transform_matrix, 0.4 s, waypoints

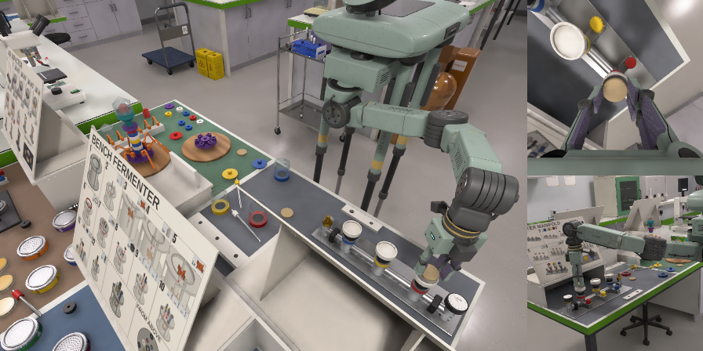R 591 495 133, 0 0 -100, -71 71 0, 39. Base. Camera 1098 486 729, -52 -54 -66, -71 70 -2
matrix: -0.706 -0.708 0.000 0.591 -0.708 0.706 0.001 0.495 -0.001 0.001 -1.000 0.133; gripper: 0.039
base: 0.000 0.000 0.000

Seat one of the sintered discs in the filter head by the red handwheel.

matrix: -0.706 -0.709 0.000 0.590 -0.709 0.706 0.001 0.495 -0.001 0.001 -1.000 0.123; gripper: 0.030
